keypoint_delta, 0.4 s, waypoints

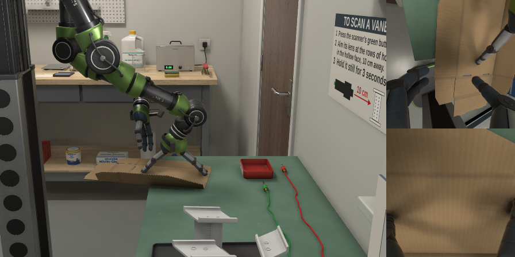R -62 581 1403, 0 100 1, 100 0 -6, 126, tips 0 -104 125, 12 105 126, -12 105 126. L -178 517 1527, 10 91 -41, -17 -39 -91, 80, tips 0 49 145, 12 -48 147, -12 -48 147. Base. Camera 1397, 0 28 96, 100 0 0

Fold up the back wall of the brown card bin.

R498510500500499498500499498t500501501i500494504m500495504 L499545482498495491499503498t500500500i500500500m500500500 B500500500
